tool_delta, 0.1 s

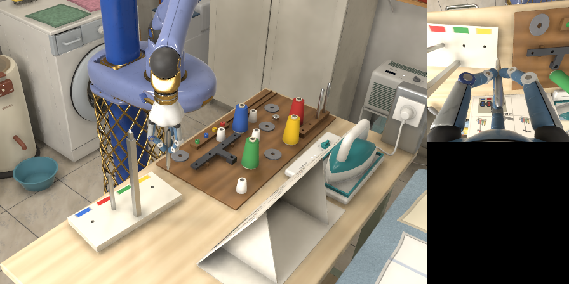R -96 757 1002, 0 100 1, 95 0 30, 6, tips 0 -9 146, 10 6 146, -11 6 146. Base. Camera 916, 2 59 80, 100 -4 0

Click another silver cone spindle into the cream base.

R481449506500499502494t500510494i486494492m516493491 B500500500
